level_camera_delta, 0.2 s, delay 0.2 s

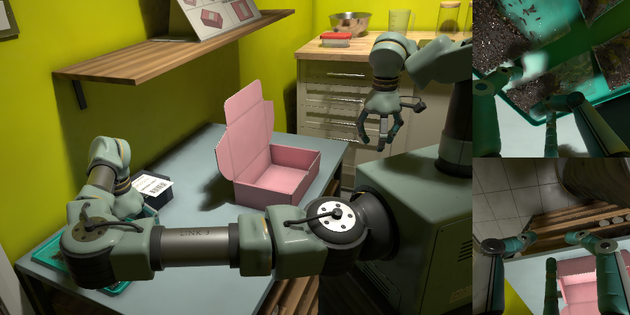R 345 470 899, 0 100 0, -95 0 -31, 47, tips 0 -32 146, 27 16 146, -27 16 146. L -305 594 711, 0 100 0, -87 0 48, 69, tips 0 -21 113, 46 -27 147, -47 -27 147. Base. Camera 1413, -4 48 88, 100 8 0

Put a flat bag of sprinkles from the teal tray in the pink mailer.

R500500500500500500499t500499500i500500500m500500500 L500500500500500500489t500500497i492504501m505502500 B500500500
